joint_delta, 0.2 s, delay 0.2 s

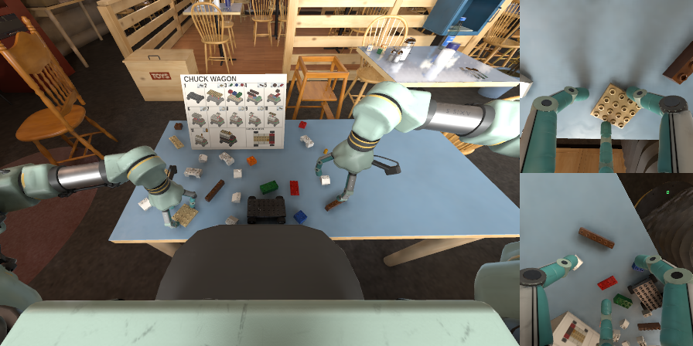R joints 96 52 -93 126 -121 108 104, 400 -230 860, 0 0 -100, -41 91 0, 93, tips 0 -54 146, 47 27 146, -48 27 147. L joints 73 60 -91 129 -137 100 -19, 365 274 735, 0 0 -100, 53 -85 0, 65, tips 0 41 146, 32 -18 146, -37 -22 147. Torso joints 252. Base. Head 0 52. Camera 100 0 1281, 62 0 -79, 0 -100 0

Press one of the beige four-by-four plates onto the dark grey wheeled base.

Rt500500501i500500500m500500500 L503500501500502503499481t500495499i498502500m505505499 B500500500 E501500
